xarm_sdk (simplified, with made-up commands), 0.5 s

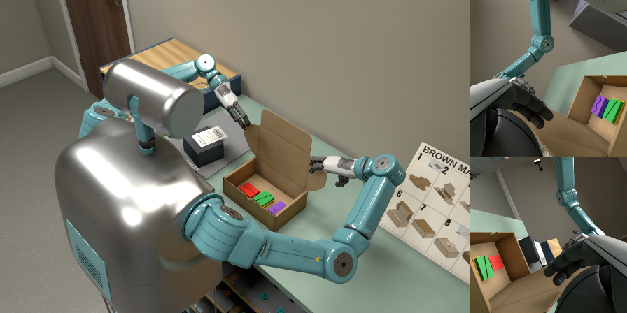R 518 -186 206, 22 44 -87, -36 87 34, 70, tips 15 5 124, 21 89 126, 4 89 125. L 515 180 207, 24 -43 -87, 34 87 -34, 70, tips 15 -4 125, 21 -89 125, 4 -89 125. Base. Camera -326 -693 1146, 51 54 -67, 73 -69 0
right.set_servo_cartesian([517.9, -185.9, 206.1, 158.5, 20.4, -165.5])
right.set_gripper_position(617)
right.move_thumb(15.2, 4.6, 124.2)
right.move_index(21.5, 89.5, 125.8)
right.move_middle(3.8, 89.1, 125.4)
left.set_servo_cartesian([515.2, 179.7, 207.2, -158.6, 20.8, 166.4])
left.set_gripper_position(619)
left.move_thumb(15.3, -4.4, 124.5)
left.move_index(21.1, -89.4, 125.5)
left.move_middle(4.3, -89.2, 125.0)
base.move(0.0, 0.0, 0.0)

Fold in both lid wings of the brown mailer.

right.set_servo_cartesian([526.1, -169.0, 204.9, 158.8, 22.4, -156.5])
right.set_gripper_position(615)
right.move_thumb(15.3, 4.5, 124.2)
right.move_index(21.5, 89.7, 125.8)
right.move_middle(3.7, 89.2, 125.5)
left.set_servo_cartesian([523.0, 165.9, 206.2, -158.7, 22.6, 157.6])
left.set_gripper_position(622)
left.move_thumb(15.4, -4.1, 124.5)
left.move_index(21.1, -89.6, 125.5)
left.move_middle(4.3, -88.7, 125.0)
base.move(-0.1, -0.1, 0.0)
